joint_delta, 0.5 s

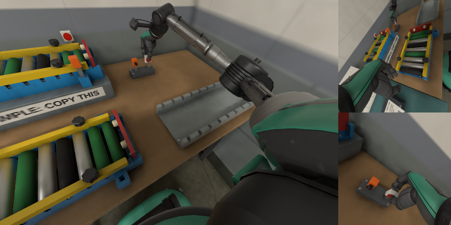R joints 81 42 -56 71 55 -69 22, 704 -294 944, 4 0 -100, 100 0 4, 12, tips 15 31 124, 23 58 125, 6 59 125, -10 43 56, -22 42 51. L joints 114 114 -74 123 122 -86 -30, 317 388 1065, 0 0 -100, -71 71 0, 24, tips 15 -27 124, 21 -66 125, 4 -66 125, -13 -67 122, -28 -69 110. Torso joints 203. Base. Head -32 42. Camera 145 -44 1246, 50 -39 -77, -52 -85 9

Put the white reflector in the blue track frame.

R511498504497503487495488t503519494i498490496m500491496r500501499l501499501 Lt500500500i500499501m500500500l500500500
